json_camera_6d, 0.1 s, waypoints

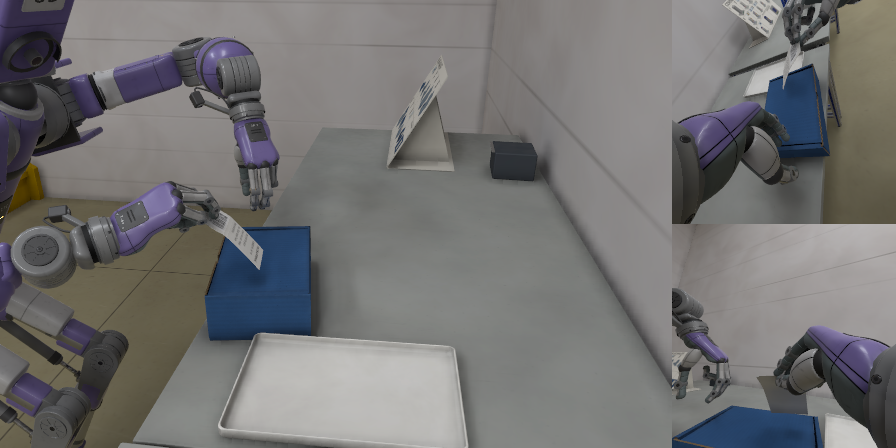R -194 -15 837, 61 11 79, 64 -66 -40, 0, tips 15 42 124, 23 51 125, 6 55 124, -10 43 56. L -156 -52 1045, -7 85 51, -48 -48 73, 41, tips 15 -19 124, 23 -75 125, 6 -75 125, -10 -40 66. Base. Camera 1300, 1 -91 -41
{"right": {"position": [-0.194, -0.015, 0.837], "rotation": [-0.475, -0.745, 0.468, 0.637, -0.658, -0.401], "gripper": 0.000, "thumb": [0.015, 0.042, 0.124], "index": [0.023, 0.051, 0.125], "middle": [0.006, 0.055, 0.124], "ring": [-0.010, 0.043, 0.056]}, "left": {"position": [-0.156, -0.052, 1.045], "rotation": [-0.875, 0.192, -0.444, -0.478, -0.483, 0.734], "gripper": 0.041, "thumb": [0.015, -0.019, 0.124], "index": [0.023, -0.075, 0.125], "middle": [0.006, -0.075, 0.125], "ring": [-0.010, -0.040, 0.066]}, "base": [0.000, 0.000, 0.000]}

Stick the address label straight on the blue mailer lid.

{"right": {"position": [-0.172, -0.025, 0.856], "rotation": [-0.436, -0.781, 0.446, 0.663, -0.614, -0.428], "gripper": 0.001, "thumb": [0.019, 0.054, 0.119], "index": [0.022, 0.043, 0.121], "middle": [0.006, 0.049, 0.121], "ring": [-0.010, 0.043, 0.056]}, "left": {"position": [-0.112, -0.046, 1.032], "rotation": [-0.937, 0.145, -0.318, -0.345, -0.514, 0.785], "gripper": 0.042, "thumb": [0.015, -0.019, 0.124], "index": [0.023, -0.075, 0.125], "middle": [0.006, -0.075, 0.125], "ring": [-0.010, -0.040, 0.066]}, "base": [0.000, 0.000, 0.001]}
